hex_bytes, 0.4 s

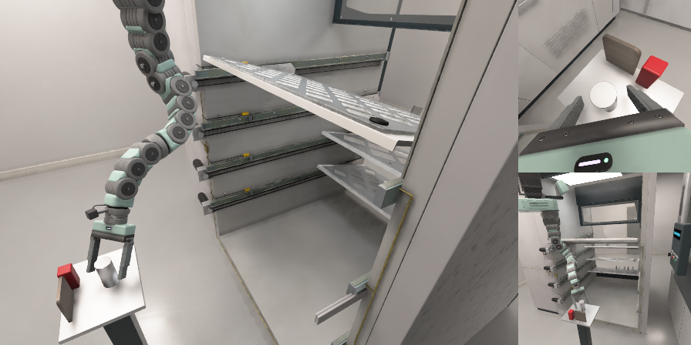R -451 670 512, -13 79 -59, -97 0 22, 95. Base. Camera 1555, 0 53 85, 100 0 0

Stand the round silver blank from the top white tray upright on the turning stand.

86A80D446800800800000800800800
